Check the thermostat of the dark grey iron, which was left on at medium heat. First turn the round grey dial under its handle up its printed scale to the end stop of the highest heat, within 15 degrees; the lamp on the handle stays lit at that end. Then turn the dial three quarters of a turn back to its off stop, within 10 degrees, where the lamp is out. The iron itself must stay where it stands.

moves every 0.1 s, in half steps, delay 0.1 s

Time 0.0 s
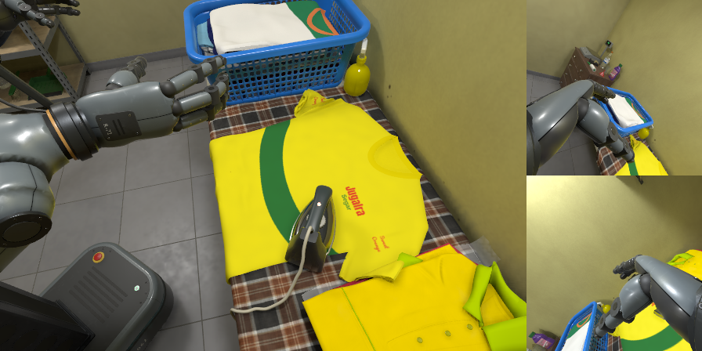C554 R468556337525517595597499475096t517487622i529606624m506607625r482607621e372587244 L377573427596526497496501400096t517513622i529394624m506393625r482393621e251602388

hold
Rt507504501i500503499m500501500
Rt537526501i501512494m500509498r500504499
Rt558556488i503527483m500525493r499513495
Rt552582468i504532476m500533487r497528485
Rt513589453i503524481m500531484r497530480
Rt484566462m500522484
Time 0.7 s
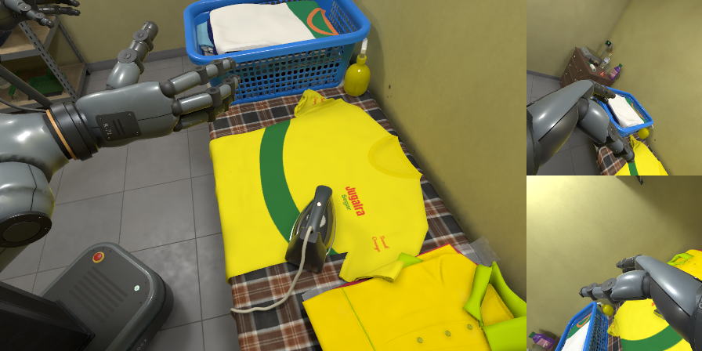C554 R468556337525517595597499475076t575536613i531627612m506630619r481621616e372587244 L377573427596526497496501400096t517513622i529394624m506393625r482393621e251602388

Rt480533481i501506494m500509492r499509492
Rt487510496m500500499
Rt495496507i499495504m500473516r501489509
Rt491489514i498487511m500419514r506443521
Rt483483516i497473518m500396474r509404495
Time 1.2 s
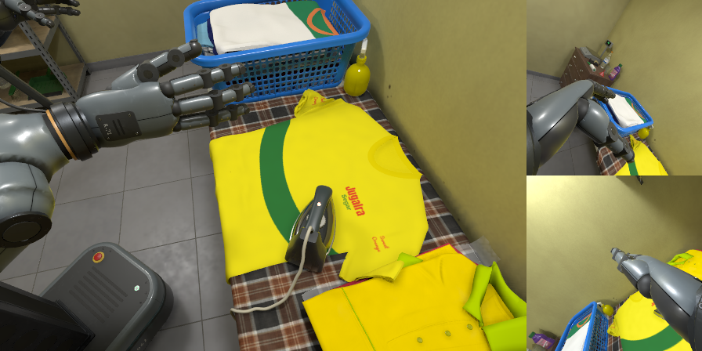C554 R468556337525517595597499475021t561598580i532636604m506634616r479635606e372587244 L377573427596526497496501400096t517513622i529394624m506393625r482393621e251602388

Rt478484512m500421447r507411455
Rt482490505m500468450r503452440
Rt491494501i499494503
Rt497495501m500499493
Rt498497501m500501495r500501496
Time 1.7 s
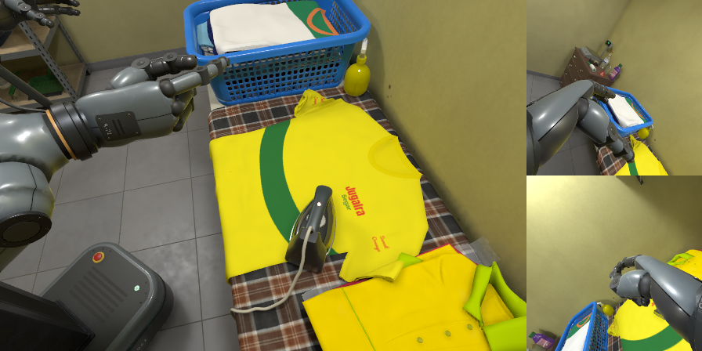C554 R468556337525517595597499475000t538581593i530612619m506539570r487537563e372587244 L377573427596526497496501400096t517513622i529394624m506393625r482393621e251602388

Rt498498502
R502498500506500502500t498499501m500501497r500500499
R504498502514500506500e502504504
R508496502522500510500e502504504
R512494502530502516500e504506506
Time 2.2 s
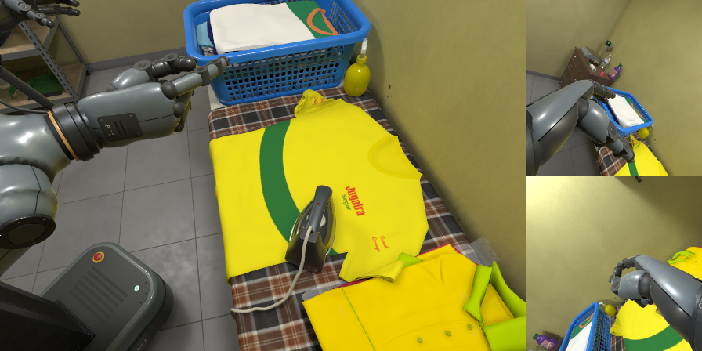C554 R468556337524513596597502475000t535577595i530610620m506540565r487538559e372588244 L377574427596526497496501400096t517513622i529394624m506393625r482393621e251602388

R516494500538502520500e504510510
R520496500546502524500e504512512
R524496496556502528500e504514514
R528498494564502532500e504516516
R532502492570502536500e506518520
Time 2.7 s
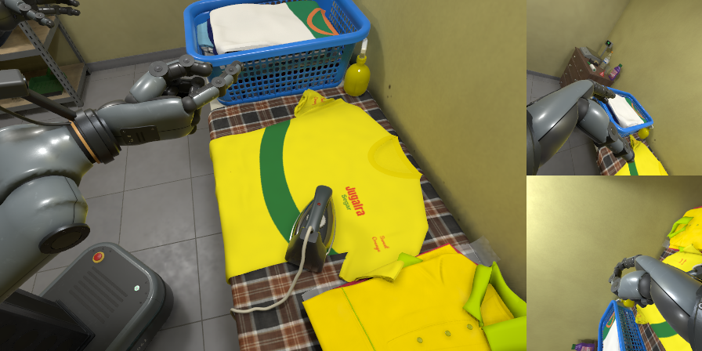C554 R473553337526481595593530480000t535577595i530610620m506540565r487537559e373590247 L377574427596526497496501400096t517513622i529394624m506393625r482393621e251602388

R536508488576502540500e506518522
R538516484582502542500e506520524
R542528482588502545500e506522526
R544538480592500547500e506522528
R546552480596500549500e506522530
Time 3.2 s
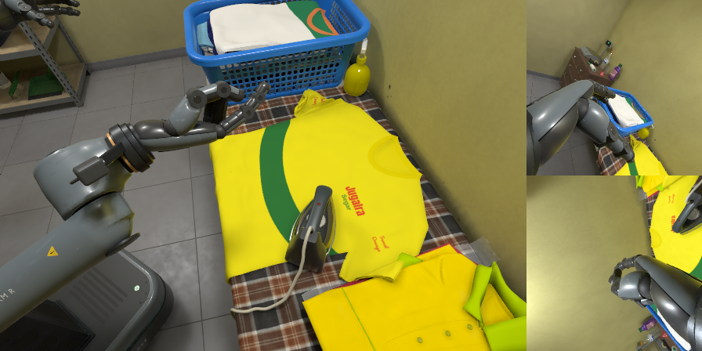C554 R484555333545436562573566516000t535577595i530610620m506540565r487537559e375595252 L377574427596526497496501400096t517513622i529394624m506393625r482393621e251602388

R544566482598502551500e506524532
R542580484602504551500e506524536
R536590488604504549500
R530602496606506549500
R524612502606508549500e502524544
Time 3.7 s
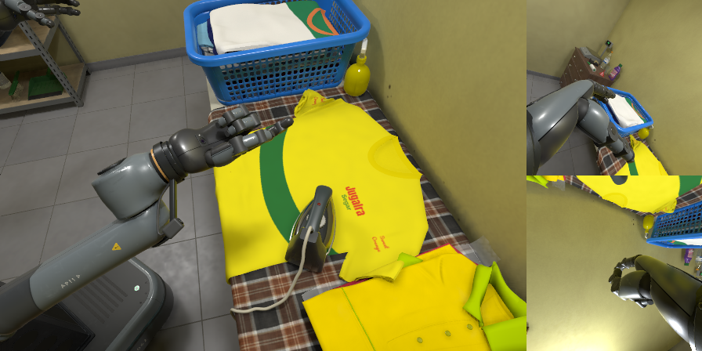C554 R497573326579438497542550575000t535577595i530610620m506540565r487537559e378600259 L377573427596526497496501400096t517513622i529394624m506393625r482393621e251602388

R514618512604510545500e506520538
R504620518600514541500e508516534
R498620520598516537500e506518538
R492610520592520531500e506514536
R488600516584522523500e506512532
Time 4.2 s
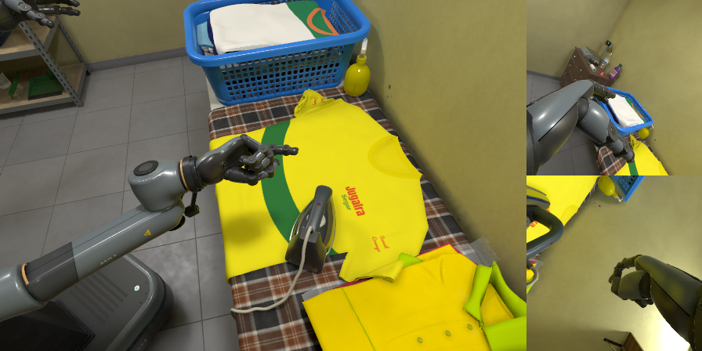C554 R501606328590502457543483589000t535577595i530610620m506540565r487537559e379605270 L377574427596526497496501400096t517513622i529394624m506393625r482393621e251602388

R486588514576524518500e506510530
R484580514572526514500e508510528
R482572514566526510500e508508528
R480566512562526504500e506506526
R478556512556526500500e504506526
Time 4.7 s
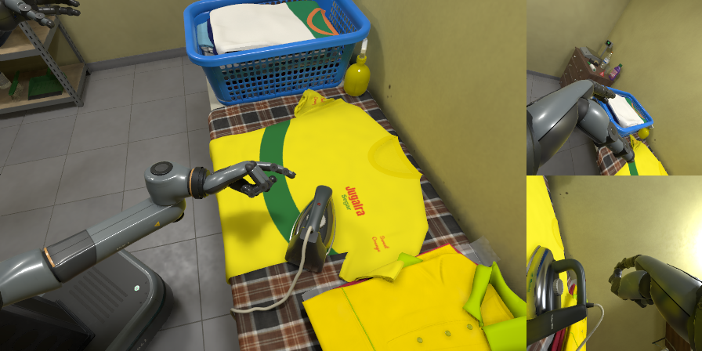C554 R496633332575551458566439543000t535577595i530610620m506540565r487537559e381608279 L378573427596526497496501400096t517513622i529394624m506393625r482393621e251602388

R478548510550524500500e504506524
R480542510544522498500e506506522
R482536508538520496500e506504518
R482528508534518494500e504504518
R484524506530516494500e502502516
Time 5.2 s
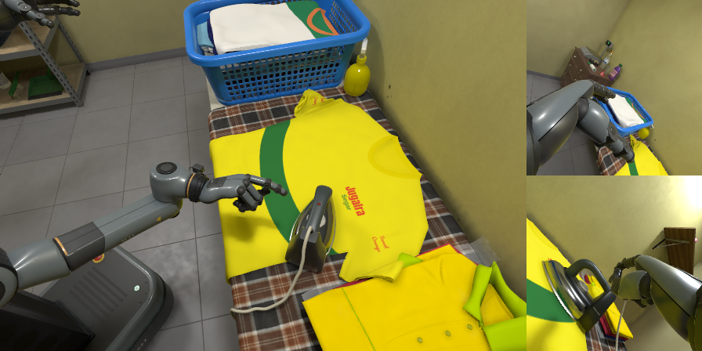C554 R491645334569565469570428503000t535577595i530610620m506540565r487537559e382610283 L377574427596526497496501400096t517513622i529394624m506393625r482393621e251602388

R486520504524514494500e504502514
R488514504518512496500e504502510
R492510502512508496500
R496508502508504498500
R498504500504502498500
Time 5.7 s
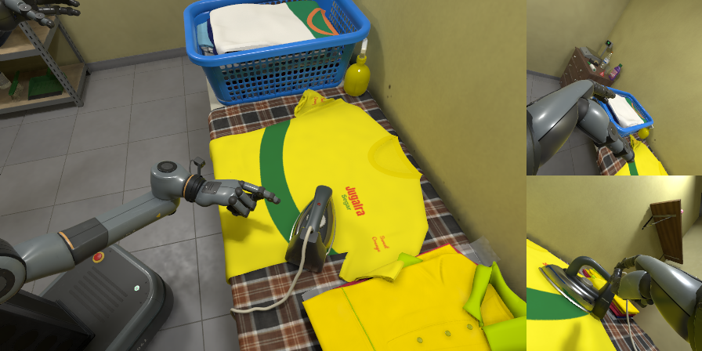C554 R488650335569568475565427480000t535577595i530610620m506540565r487537559e383610287 L377574427596526497496501400096t517513622i529394624m506393625r482393621e251602388

hold
hold
R514510510498502512500
R528522522498504522500
R542528528496506524500
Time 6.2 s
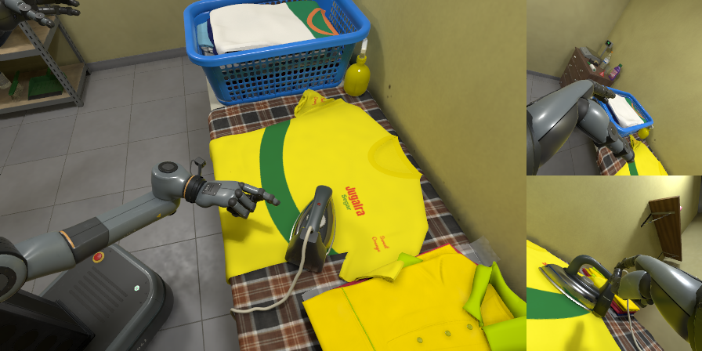C554 R489651336567570475566429478000t535577595i530610620m506540565r487537559e384610288 L377573427596526497496501400096t517513622i529394624m506393625r482393621e251602388

R548528524496506524500
R552526516496504524500
R550524506498504522500
R540526498498502514500
R526528496
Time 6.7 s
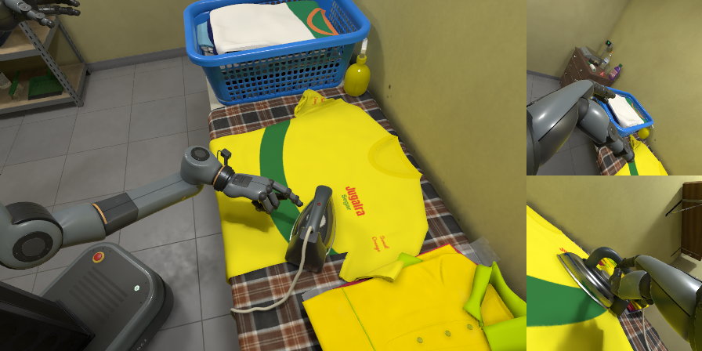C554 R501659341549581469579443476000t535577595i530610620m506540565r487537559e394608303 L377574427596527497496501400096t517513622i529394624m506393625r482393621e251602388

R516524494
R510516498502500500500
R502512498
R500508500
hold
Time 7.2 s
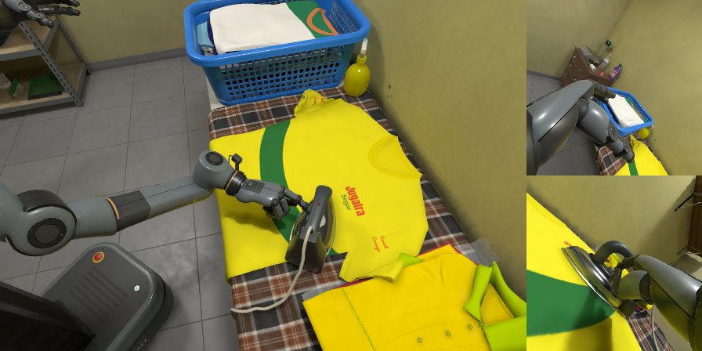C554 R506665340547583469580445476000t535577595i530610620m506540565r487537559e399607306 L378574427596526497496501400096t517513622i529394624m506393625r482393621e251602388

hold
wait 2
R498502500
R496506496
R494506490
R494506484
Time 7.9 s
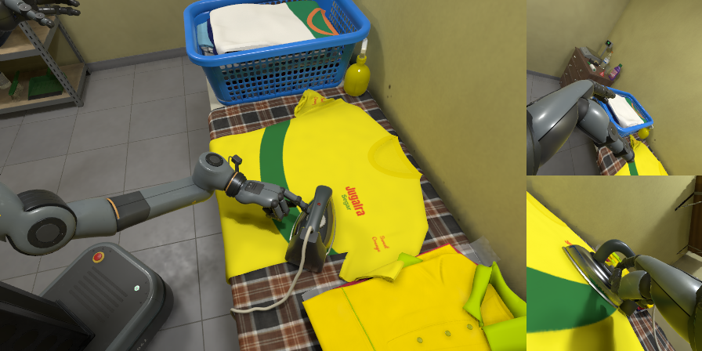C554 R505666339547583469580445476000t535577595i530611620m506540565r487537559e399607306 L377574427596526497496501400096t517513622i529394624m506393625r482393621e251602388

R496506478i500499501
R502506476i500498501
R508506480
R514506484
R516506486i500496501
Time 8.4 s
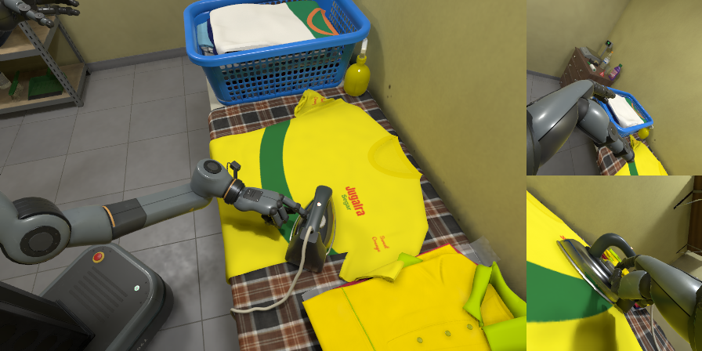C554 R505666335547582469580445476000t535577595i530612620m506540565r487537559e398607303 L377573427596526497496501400096t517513622i529394624m506393625r482393621e251602388

R518506490
R520506494i500495502
R520506500
R520506506
R516506512i499494502
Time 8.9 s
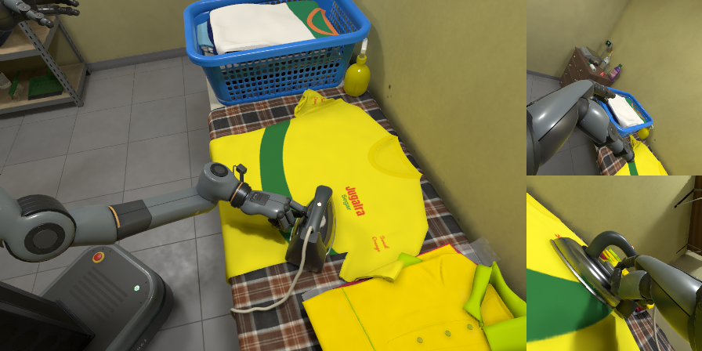C554 R509666333548582469580444476000t535577595i530612620m506540565r487537559e401606304 L377573427596526497496501400096t517513622i529394624m506393625r482393621e251602388

R514506518
R510506520
R506506520i499493503
R502506516
R502506512
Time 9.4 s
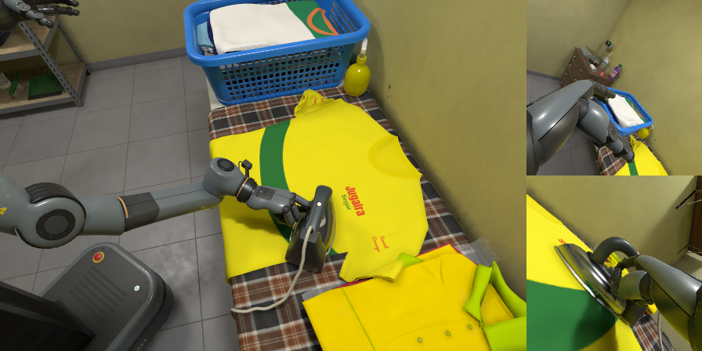C554 R512666336548582468579444475000t535577595i530612620m506540565r487537559e404604309 L377573427596526497496501400096t517513622i529394624m506393625r482393621e251602388

Ri499492503
hold
hold
R500506498
R498506490
R496508484i499492502
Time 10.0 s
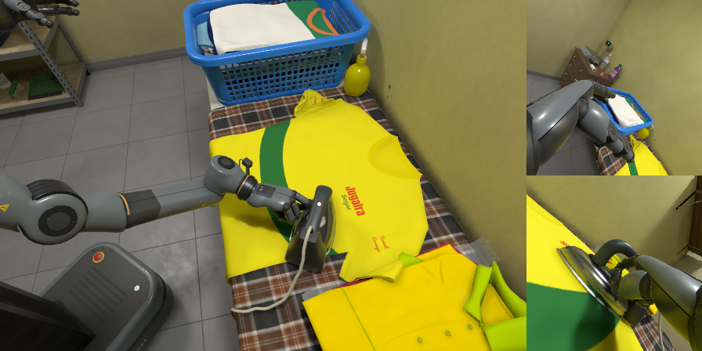C554 R512666337548582469579444475000t535577595i530611620m506540565r487537559e405603310 L377573427596526497496501400096t517513622i529394624m506393625r482393621e251602388

R492508480
R488506478
R484508482i499492503
R484508484
R482506490
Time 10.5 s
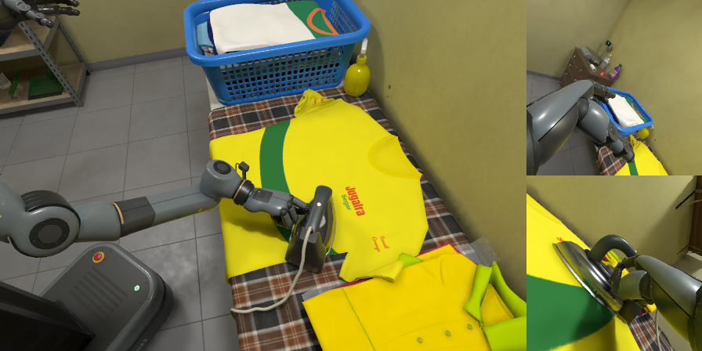C554 R510666334548582469580445476000t535577595i530611620m506540565r487537559e401606304 L377573427596526497496501400096t517513622i529394624m506393625r482393621e251602388

R480506498i499491503
R480508504
R482508512
R486508516
R490506520
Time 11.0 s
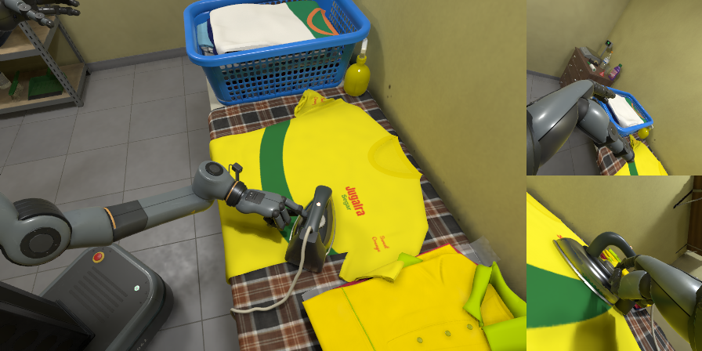C554 R506666334548582469580444476000t535577595i530611620m506540565r487537559e398607303 L377573427596526497496501400096t517513622i529394624m506393625r482393621e251602388

R496508520
R500508520i499491503
R506506520
R510506518
R514506516
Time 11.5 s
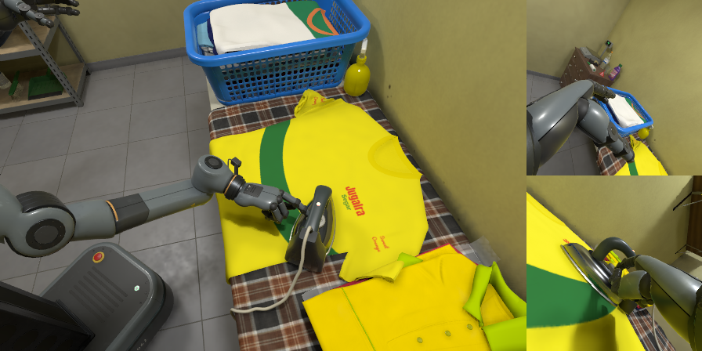C554 R505666339548582469579444475000t535577595i530610620m506540565r487537559e399606306 L377573427596526497496501400096t517513622i529394624m506393625r482393621e251602388

R518508508
R522506502
R522506496i500495501
R520506490i500496501
R516506484
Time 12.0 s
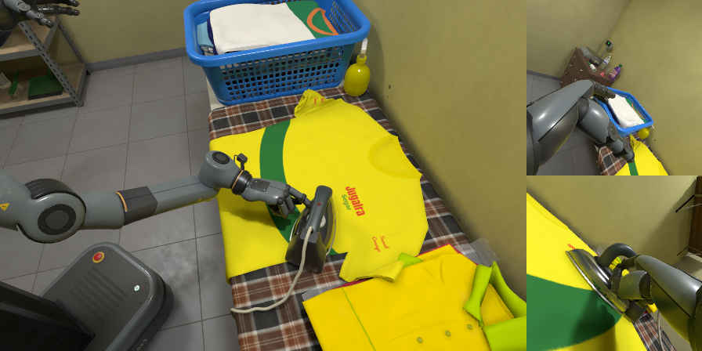C554 R510666342548582469580444476000t535577595i529606622m506540565r487537559e403604311 L377573427596526497496501400096t517513622i529394624m506393625r482393621e251602388

R512506478i500497501
R508506474i500498501
R504504472i500499500
R498502474
R492504476i500501500
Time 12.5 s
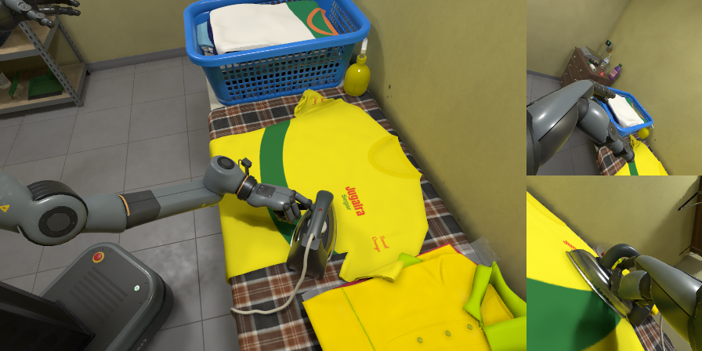C554 R512667337547582469580445476000t535577595i529606622m506540565r487537559e404604308 L378574427596526497496501400096t517513622i529394624m506393625r482393621e251602388

R492504484
R496502490i500501500
hold
Ri500500499
Ri500501499
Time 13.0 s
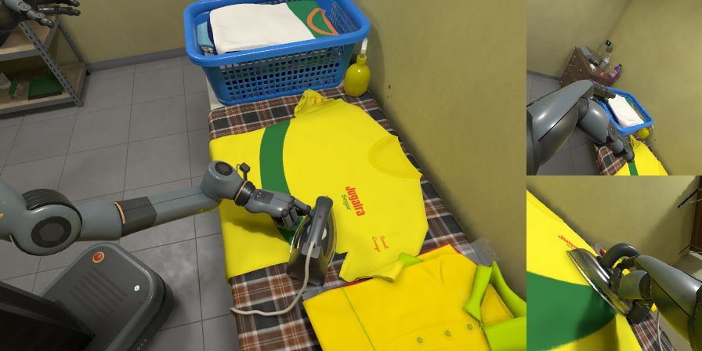C554 R511667334547583469580445476000t535577595i529609621m506540565r487537559e403605306 L378573427596526497496501400096t517513622i529394624m506393625r482393621e251602388

R502498498500496500500
R504494496500486500500i500501500
R506494494500480500500
R508494496502478500500
R508496502502482498500
